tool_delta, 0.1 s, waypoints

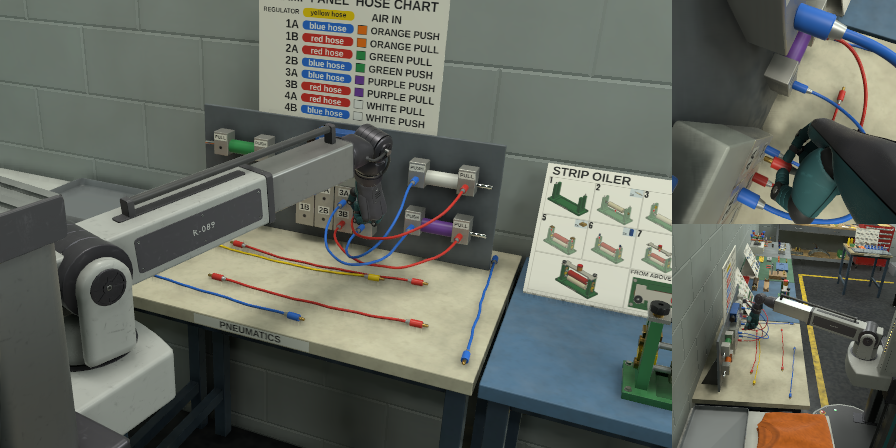R 71 603 1541, -50 62 60, 63 74 -24, 0, tips 17 37 105, 20 58 103, 7 32 70, -8 28 65, -17 31 57. Base. Camera 719, 2 38 93, 100 -4 0

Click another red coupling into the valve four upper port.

R507498501499499503500t504528476i505477480m500500501r500500498l500500501 B500500500
